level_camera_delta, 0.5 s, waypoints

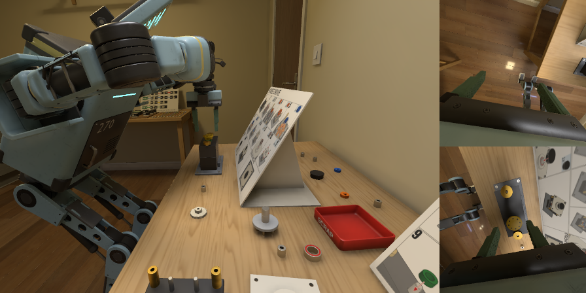R -52 150 687, 0 100 0, 100 0 -6, 56. L -63 50 1125, 0 100 0, -5 0 -100, 110. Base. Camera 297, -1 30 95, 100 5 0

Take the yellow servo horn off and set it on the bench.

R503522500500500500500 L500499500500500500500 B500500500
